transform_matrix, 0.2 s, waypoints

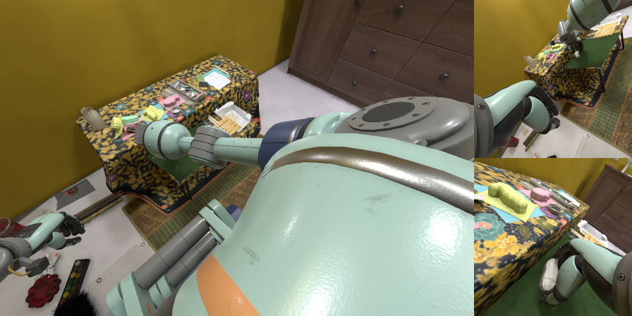R 673 -207 21, 10 4 -99, 25 -97 -1, 67, tips 15 7 124, 22 93 125, 3 85 125, -12 85 122. L 462 181 163, 0 0 -100, -87 50 1, 5, tips 15 -37 124, 21 -57 125, 4 -58 126, -12 -58 122. Camera 94 -47 677, 39 -41 -82, -71 -71 1
right matrix: 0.962 0.252 0.100 0.673 0.250 -0.968 0.038 -0.207 0.106 -0.011 -0.994 0.021; gripper: 0.067; thumb: 0.015 0.007 0.124; index: 0.022 0.093 0.125; middle: 0.003 0.085 0.125; ring: -0.012 0.085 0.122
left matrix: -0.496 -0.869 -0.004 0.462 -0.869 0.496 0.004 0.181 -0.002 0.005 -1.000 0.163; gripper: 0.005; thumb: 0.015 -0.037 0.124; index: 0.021 -0.057 0.125; middle: 0.004 -0.058 0.126; ring: -0.012 -0.058 0.122

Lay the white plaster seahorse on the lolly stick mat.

right matrix: 0.962 0.252 0.100 0.673 0.250 -0.968 0.038 -0.207 0.107 -0.011 -0.994 0.021; gripper: 0.052; thumb: 0.016 0.025 0.123; index: 0.021 0.078 0.126; middle: 0.004 0.084 0.125; ring: -0.012 0.084 0.122
left gripper: 0.006; middle: 0.004 -0.057 0.126; ring: -0.012 -0.057 0.122
